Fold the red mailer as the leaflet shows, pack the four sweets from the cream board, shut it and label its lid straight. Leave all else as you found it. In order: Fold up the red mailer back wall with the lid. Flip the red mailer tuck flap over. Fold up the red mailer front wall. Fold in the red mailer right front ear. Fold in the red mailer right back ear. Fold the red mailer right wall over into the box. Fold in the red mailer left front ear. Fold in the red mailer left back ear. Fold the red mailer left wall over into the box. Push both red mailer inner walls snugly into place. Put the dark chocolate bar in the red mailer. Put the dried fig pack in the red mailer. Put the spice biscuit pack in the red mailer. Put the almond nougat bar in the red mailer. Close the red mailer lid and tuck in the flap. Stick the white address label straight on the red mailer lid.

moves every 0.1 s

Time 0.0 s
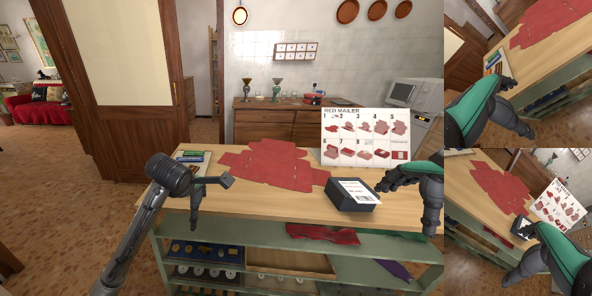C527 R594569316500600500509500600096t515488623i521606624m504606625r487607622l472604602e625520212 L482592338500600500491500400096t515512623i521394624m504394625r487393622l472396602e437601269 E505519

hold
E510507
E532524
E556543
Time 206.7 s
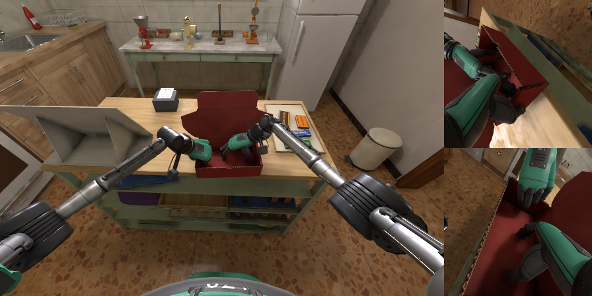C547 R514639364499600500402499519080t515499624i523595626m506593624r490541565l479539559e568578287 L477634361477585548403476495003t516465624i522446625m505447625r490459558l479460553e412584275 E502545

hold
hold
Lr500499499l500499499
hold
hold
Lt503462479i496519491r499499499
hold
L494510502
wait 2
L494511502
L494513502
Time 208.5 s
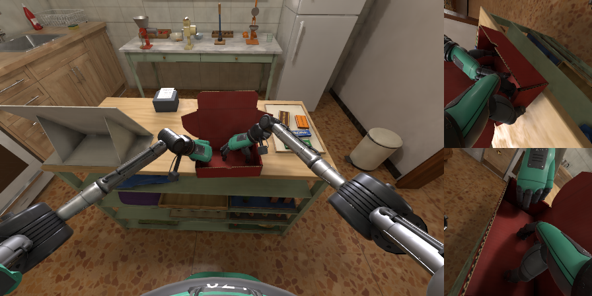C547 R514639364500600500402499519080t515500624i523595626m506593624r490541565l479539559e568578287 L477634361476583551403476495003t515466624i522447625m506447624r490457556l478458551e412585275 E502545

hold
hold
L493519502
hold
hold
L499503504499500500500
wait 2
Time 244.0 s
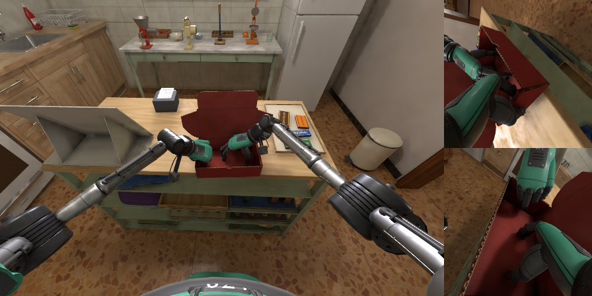C547 R514639364500600500402500519080t515500624i523596626m506594624r490541565l479539559e568578287 L477634361477582552403476494004t515467624i523448626m507448624r490457556l478459551e411585274 E502545

R503516498 L492519501
R503517498
hold
L491519501
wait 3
L499503504499500500500
hold
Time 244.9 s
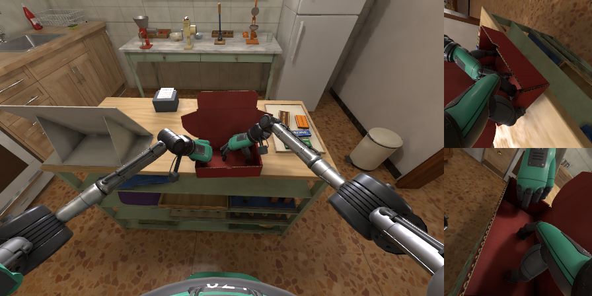C547 R514639364500600500402499519080t515499624i523596626m506593624r490541565l479539559e568578286 L478633361477583551403477494004t515468624i523448626m508449624r490457556l478459551e412585274 E502545

L499504504500500500500
hold
hold
L500501502499500500500
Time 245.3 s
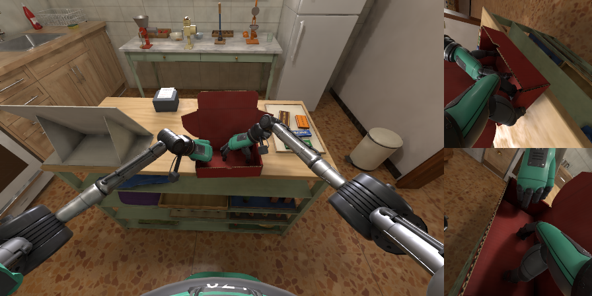C547 R515639363499600500402499519080t515499624i523595626m506593624r490541565l479539559e568578286 L478634361477583552403477494004t515468624i523448626m508449624r490457556l478459551e412585274 E502545

hold
L501502503
hold
Lt502474490i497513494m498510494
Lt500493498i499503499m499502499
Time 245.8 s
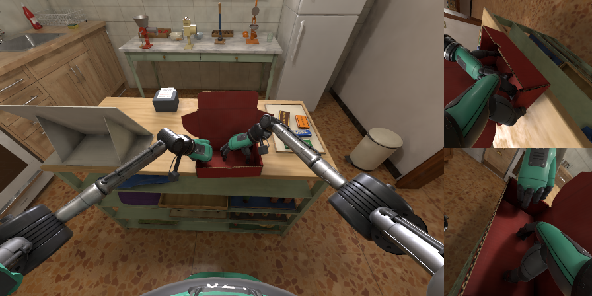C547 R515639363499600500402499519080t515499624i523595626m506593624r490541565l479539559e569578286 L478633361478583551403478494005t516468624i524448625m509449624r490457556l478459551e412585274 E502545

Lt500501500i500499500m500499500
L500502502i500498500m500498500
Lt500501500i500498500m500497500
Lt500501499i500497500m500497500
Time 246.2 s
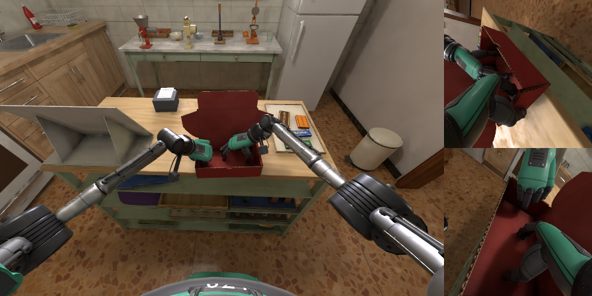C547 R515639363499600500402499519080t515499624i523595626m506593624r490541565l479539559e569578286 L478634361478583551403477494010t515471624i524446626m508446624r490457556l478459551e412585274 E502545

Lt500505500i501490500m500490501r500501502l500501502
L500501502500500500500t500508500i499485499m500488501r500504503l500501504
Lt500505501i500489500m499490501r500501505l500501503
R504516497 L500502502t500500501r500501503l501501505
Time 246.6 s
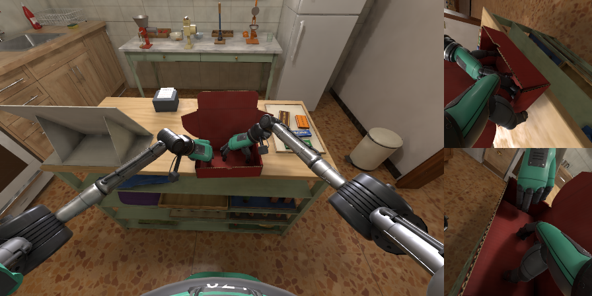C547 R515639363499600500402499519080t515499624i523595626m506593624r490541565l479539559e569578286 L478633361478583552403477494029t515478624i524432625m507434625r490459560l478460555e412585274 E502545

Lt500497500m499498500r500499505l501501504
Lt500496500i500501500m499499500l501501504
L499501502499500501500r500499503l500500502
L495503501496500502500r500500502
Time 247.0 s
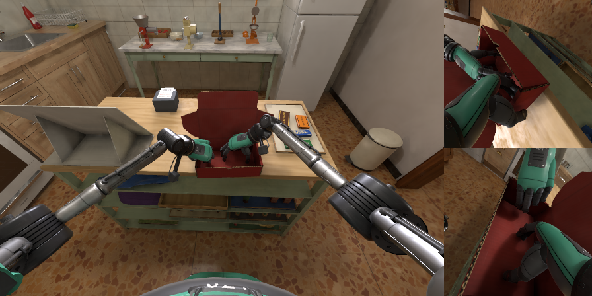C547 R515639363499600500402499519080t515499624i523595626m506593624r490541565l479539559e569578286 L477634360477583551403476494026t515474624i524433625m506433625r490459564l478461559e412585274 E502545

L491503501492499498500
L492499501485498492500
L493495501479498487500r500501501
L494494502477497484500
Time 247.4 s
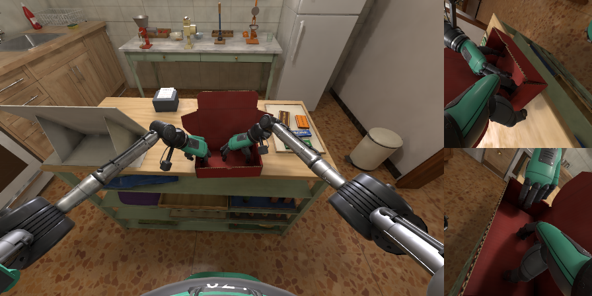C547 R515639363499600500402499519080t515499624i523595626m506593624r490541565l479539559e569578286 L475633359487595529401488496025t515473625i524433625m506433625r490459566l478461559e412583277 E502545

L495494503477497483500r500501501
L495494503477498483500
L497497502480498484500
L499504501489499485500
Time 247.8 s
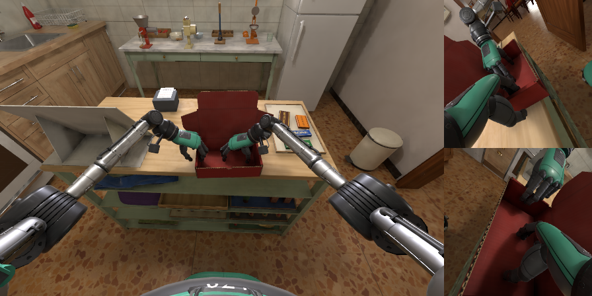C547 R515639363499600500402499519080t516499624i523595626m506593624r490541565l479539559e569578286 L474631358511599500401511493026t515473625i524433626m506432625r490460566l478461559e417581282 E502545

L501509501496499488500
L501508501499499493500
hold
hold
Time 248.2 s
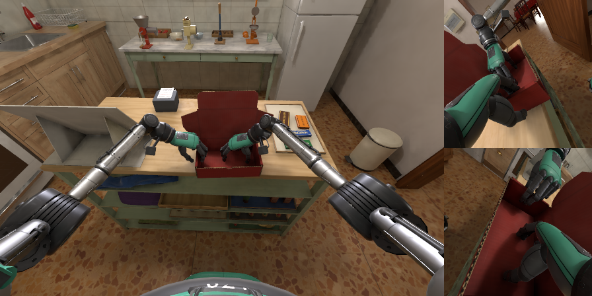C547 R515639363499600500402499519080t515499624i523595626m506593624r490541565l479539559e569578286 L475632358521598500402520493026t515473625i524433626m506433625r490460565l478461559e418583281 E502545

L499508501
L499510501
L499513501
L499516501r499500502
L499518501
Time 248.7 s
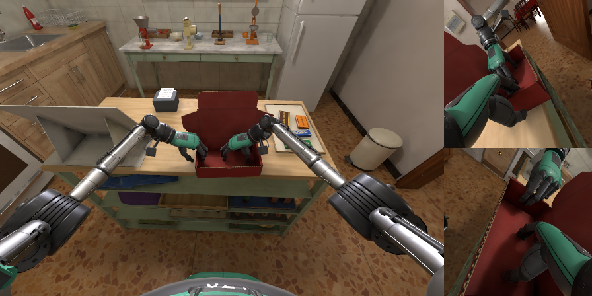C547 R515639364500600500402499519080t515499624i523596626m506594624r490541565l479539559e568578287 L475632359521598502403521493026t515473625i524433626m506433625r490460564l478461559e418583282 E502545

L498520500
R503517498 L498521500r500500504
hold
L498522500
Lr501500505
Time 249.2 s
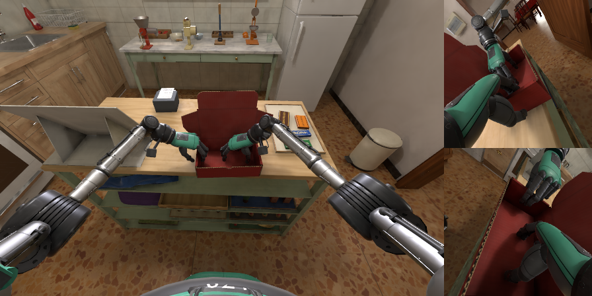C547 R515639364500600501402499519080t514499624i523596626m505594624r490541565l479539559e568578287 L475632359522598503403522493026t515473625i524433626m506433625r490459563l478461559e418583282 E502545

hold
hold
R503504496t501505501i501494500m501493501 L497519500r500500506
R503490494t501519501i500488500m501487500r500500498l500501499 L497517500
R502472496t502533498i499481500m500480499r500500497l500500497 L498515500r500501506
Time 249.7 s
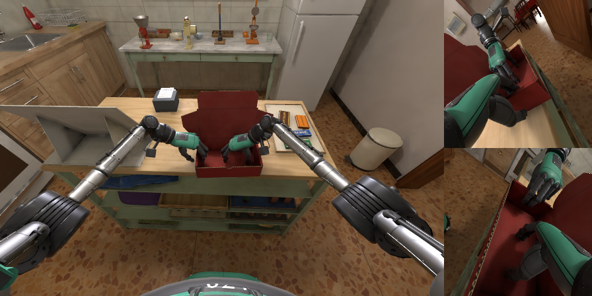C547 R515637361501600499402501519067t515506625i523589626m506587625r490541565l479539558e571579285 L475632359521598503403522493026t515473625i524433626m506433625r490459564l478461559e418583280 E502545

R502459497t503542491i499478498m499478496l501500497 L498512500495500503500r500501507
R500512503500500500500t503537487i499476496m499477495r500500497l501501498 L500502502500500500500
Rt503527487i499477494m500479494r500500497l501501498 Lr500500506
R498519502t501515493i499484496m500487497l500500498 L501503503
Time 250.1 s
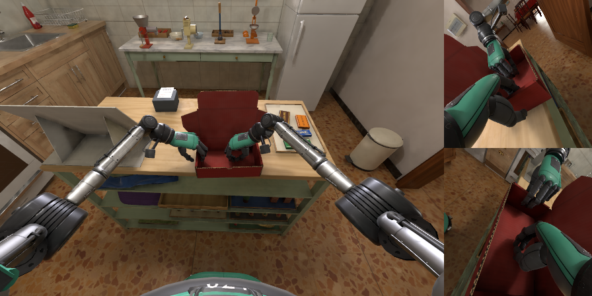C547 R515637360501600499402501519000t518552614i522560622m505559619r490541561l479540555e572579284 L475631358522597505403522494026t515473625i524433626m506433625r490461569l478461559e417584279 E502545

Rt500505499m500495500r500500497l500500498 Lr500500501
Ri499492498l500500498
R503497499t497472510i502510503m501515506r500500504l500499504
R525466494500496501500t497470509i502513502m501518505 L502503497497499505500r500500499
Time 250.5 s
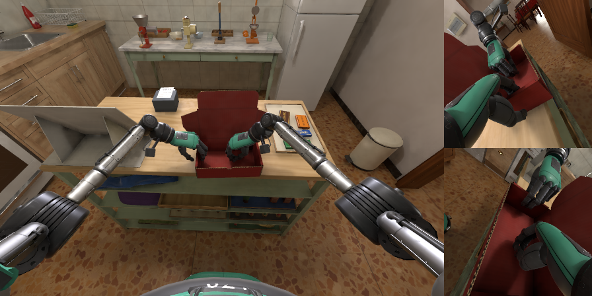C547 R516636360501600499402501519000t517549617i522560623m506558621r491540559l479540554e572579284 L475631359522597504403522493026t515473625i524433626m506433625r490461569l478461559e418583279 E502545

R550435488500493501500t498472507i502512502m501515504 L504501494495498510500
R553448489500493501500r500500502l500500502 L504500493496498511500r500500499
R539484494499494501500r500500502l500500502 L504498494498498509500
R520512498 L502496496499498508500
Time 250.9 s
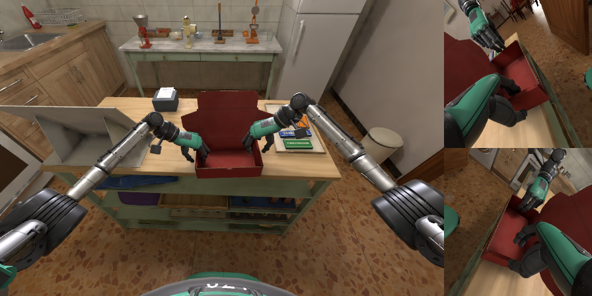C547 R534618357499600500400499509035t515522624i524572625m507572625r491540564l479539558e586575280 L476631356509600499401509489026t515473625i524433626m506433625r490461568l478461559e416582280 E502545

R506522500r500500502 L500495498500498507500r500499499
R500525500 L500496499500498506500r500499498
R500522500 L501497498500499505500
R500514499 L501497499
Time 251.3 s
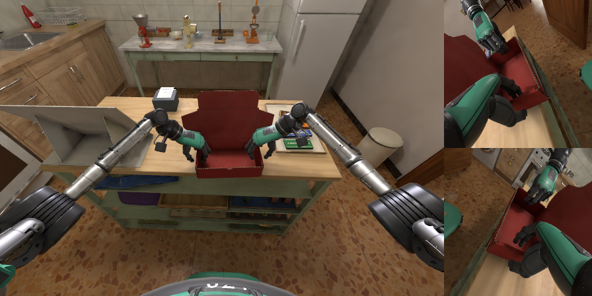C547 R536627356499600499400499508036t515521624i524572625m507572625r491540566l479539559e585577279 L476629355500600499401500487026t515473625i524433626m506433625r490460566l478461559e416581280 E502545

hold
hold
hold
hold
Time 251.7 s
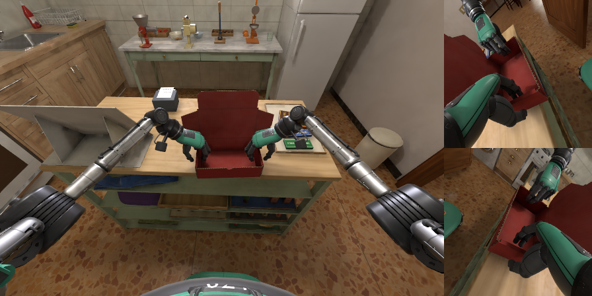C547 R536629356499600499400500508036t515521624i524572625m507572625r491540566l479539559e585578279 L476629355500600499401499487026t515473625i524433626m506433625r490460566l478461559e416581281 E502545

L500500499
R501499499 L500500498
R501498498 L500499497
R500499498
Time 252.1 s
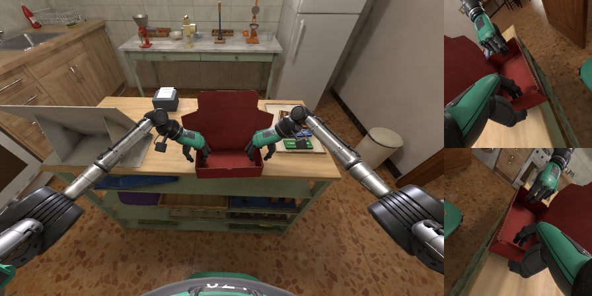C547 R536628356499600499400500509036t515521624i524572625m507572625r491540566l479539559e585578279 L476629354500600499401499487026t515473625i524433626m506433625r490460566l478461559e416581280 E502545

hold
hold
Rt500501500i500498500m500498500 L500500502t500497500i500503500m500502500
R500500501t500504500i500495500m500495500 L500500504t500495500i500505500m500504500
Lt500495500i500505500m500504500
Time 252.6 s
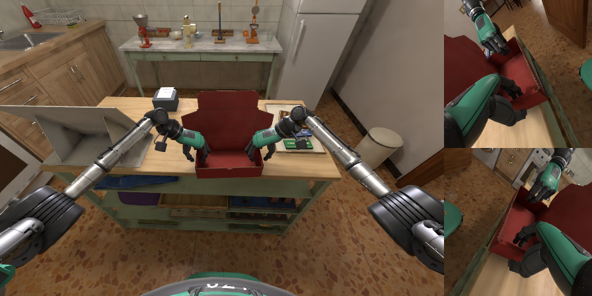C547 R536628356499600499400500509033t515522624i524570625m507570625r491540566l479539559e585578279 L476629355500600499401500487021t515471625i524435626m506435625r490460566l478461559e416581281 E502545

Rt500504500i500495500m500495500 Lt500495500i500506500m500504500
Ri500495500m500495500 L500500500t500495500i500506500m500504500
Rt500503500i500495500m500495500 Lt500495500i500506500m500504500
Ri500495500m500495500 Lt499495500i500506500m500505500
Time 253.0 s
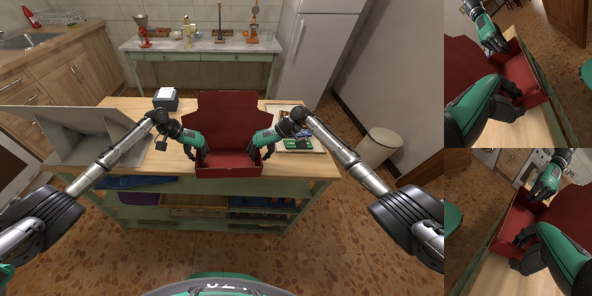C547 R536628356499600499400500509022t515526624i524563625m507564625r491540566l479539559e585578279 L476629356500600499401500487009t516465625i524442626m506440625r490460566l478461559e416581281 E502545

R500499500t500503500i500495500m500495500 Lt499495499i500501499m500505500
R500498500t500503500i500495500m500495500 L500499500t500496499i499503499m500501500
R500496500t500503500i500495500m500495500 L500498500t501488496i498507498m500504498r500500498l501500499
R500496500t499504501i500495500m500499500 L500496500t502482493i498511497m499507496r500500497l501500497
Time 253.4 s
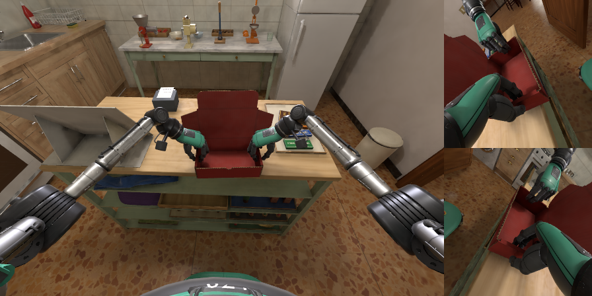C547 R536628356499600499400500508013t516530624i524557626m507559626r491540566l479539559e585578279 L476628356500600499401500487006t515464625i524443626m506441626r490460566l479461559e416581281 E502545

R500496500t499504500i499494500 L500496499t502480492i498512495m499509495
Rt500505500i499499500 Lt502480492i498513495m499510495r500500497l501500497
Rt500506500 L499499500r500500497
Rt500503500 Ll500500498
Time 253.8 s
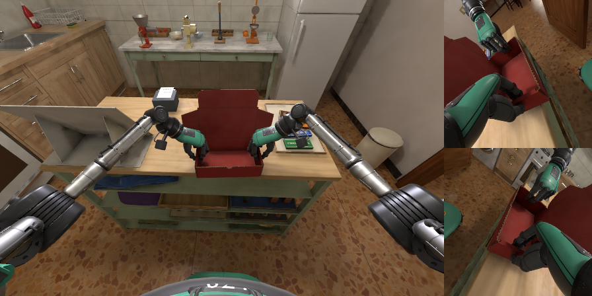C547 R536627356499600499400499509008t515534625i524556626m507559626r491540566l479539559e585577279 L476627356500600499401499487004t515462624i525444626m506442625r491460562l479461555e416581281 E502545

Rt501506498i499491498m499495498r499500499 Lr500500497l500500498
Rt501512495i498487496m499491496r500500497l501501498
Rt502518493i497485494m499489495r500500497 Lt503480492r500499497l500499498 B506503494
Rr500500497l501500497 B514508486
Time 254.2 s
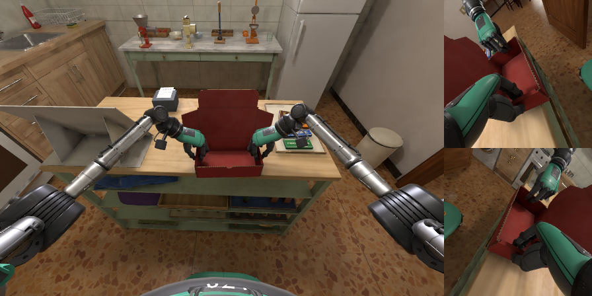C547 R536626356499600500400499508005t515535624i524554626m506557625r490540564l479540558e585577280 L476627356500600499401500487004t515462624i525444626m506442625r491460559l479460553e416581282 E502545

R500501502500499499500t502519493r500500497l500500498 L499501502 B521512480
Rr500500497l500500498 Lr499499499l500499499 B523513479
Rr500500497l500500498 B519511482
hold
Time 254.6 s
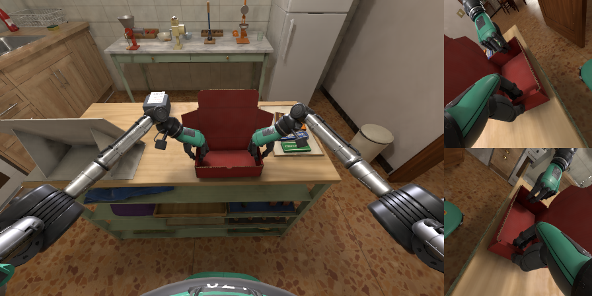C547 R536627355500600499400500508004t515536624i525554626m506556625r490540560l479540555e586577277 L476628355500600499401500487004t515462624i525444626m506442625r490458557l478459552e417580279 E502545

Ri496487495r500501497l500501498 Li496513495r500499499l500499499
hold
Rl500501498
Rr499501498l500501498
